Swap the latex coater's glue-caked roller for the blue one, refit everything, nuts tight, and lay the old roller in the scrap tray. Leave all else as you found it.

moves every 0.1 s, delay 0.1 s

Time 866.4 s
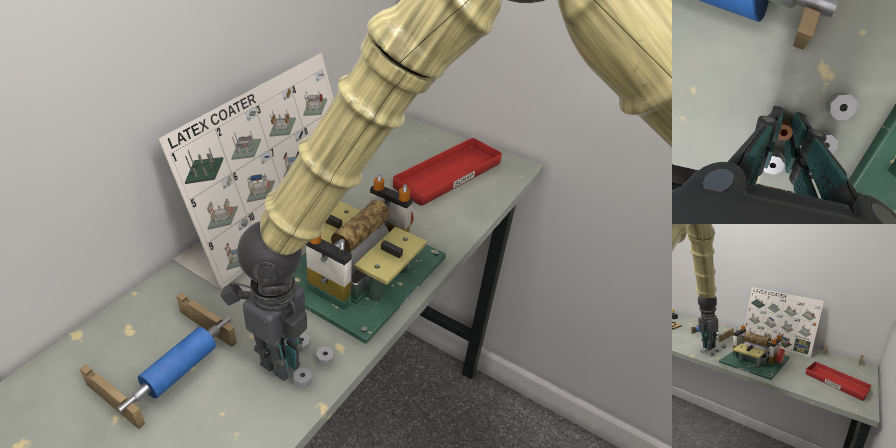C539 R475691398500600500560500580014e542534395

R501502500500500499519
hold
hold
hold
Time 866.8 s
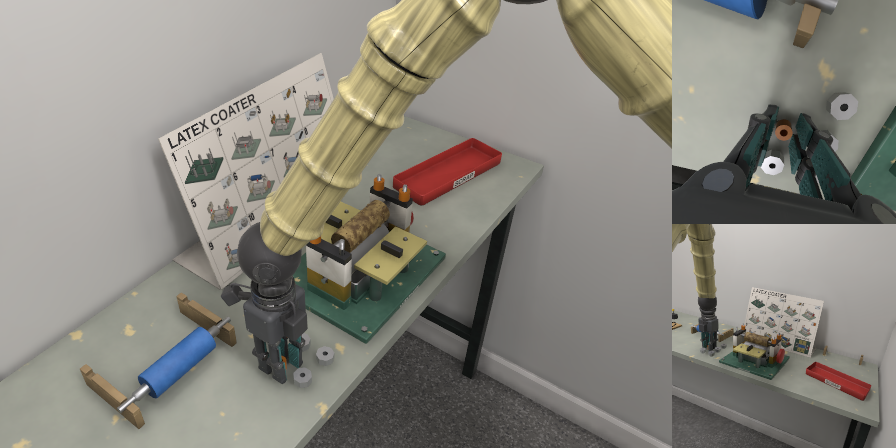C539 R475692398500600500560500580034e542534395

R500496500
R500482500
R500466501
R501453502
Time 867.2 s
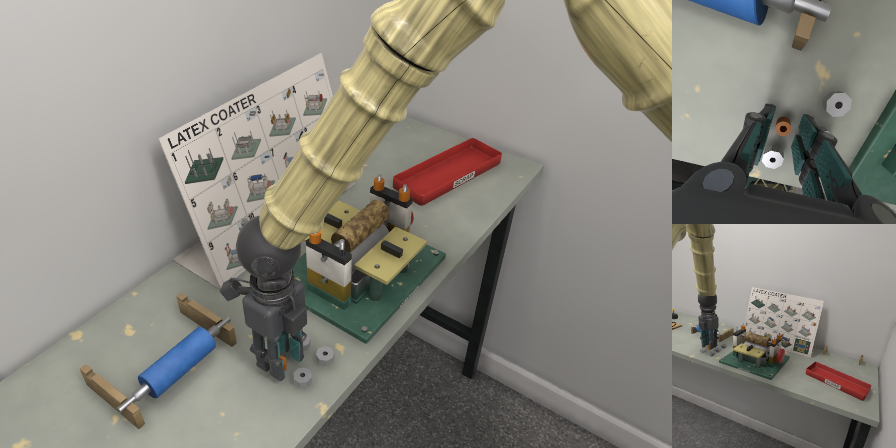C539 R475687398500600500560500580034e544532395

R502449503
R502448506e531473504
R503449510e532475507
R505451516e531477508
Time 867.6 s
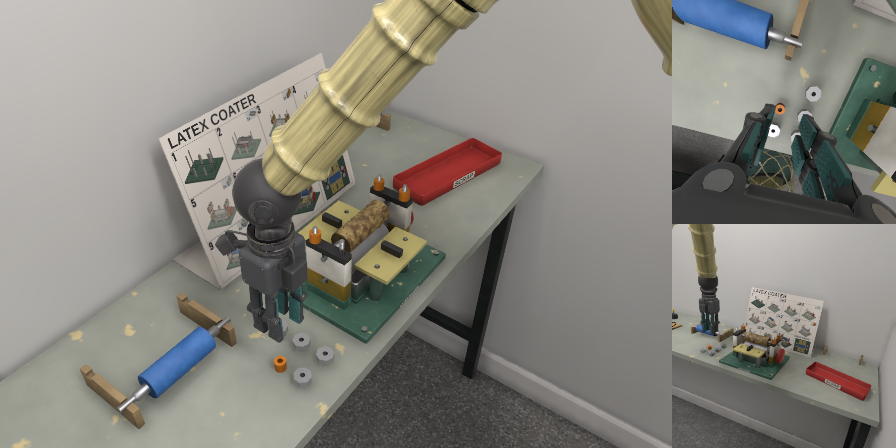C539 R476665401500600500560500580034e555520395

R507453521e531480510
R509458527e531484514
R511463534
R513471540
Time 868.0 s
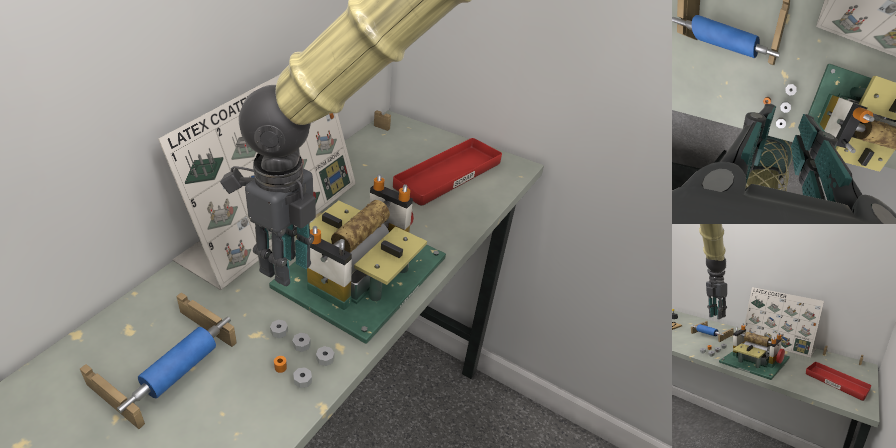C539 R479646411500600500560500580034e569511399

R515479544
R515489545
R514497543
R511511534
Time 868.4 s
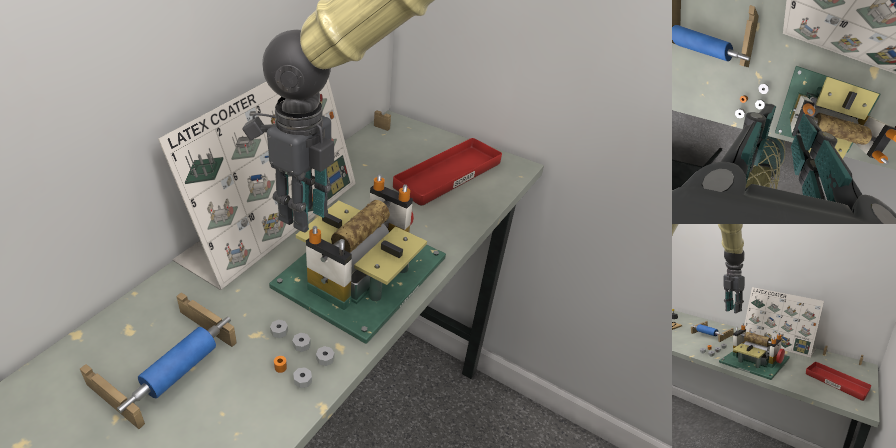C539 R485638430500600499560501580034e580509408

R507524522e496511517
R504536512e487514514
R502542505e482516509
R500535501e483514505
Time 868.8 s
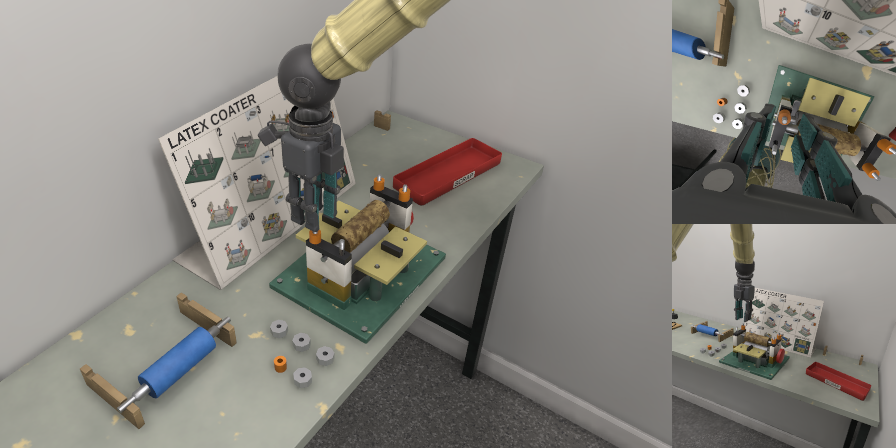C539 R488650439500600499560500580034e579514417

R500523499
R500510498
hold
hold
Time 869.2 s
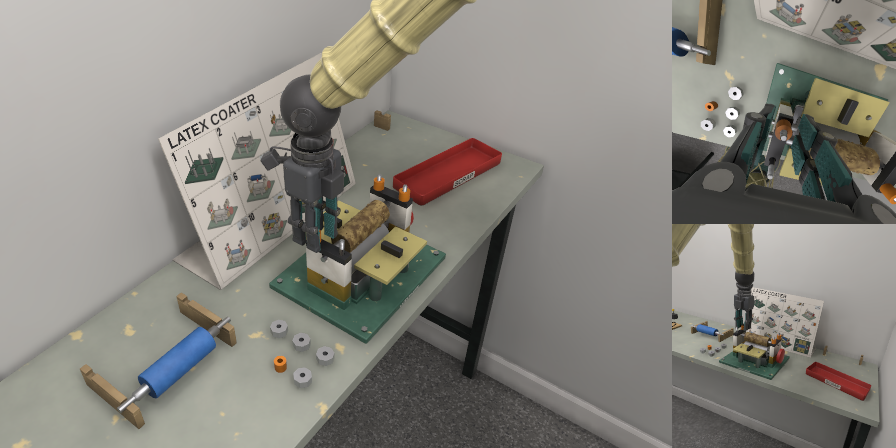C539 R488659439500600500560500580034e573518418

hold
R500499499500500500466
hold
hold
R500500500
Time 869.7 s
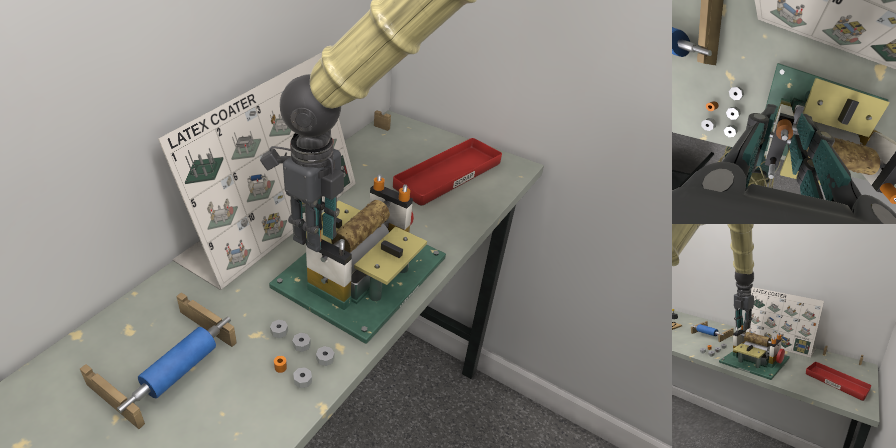C539 R488658438500600500560500580019e573518418

R500498500
R500490500
R500481500
R501472500
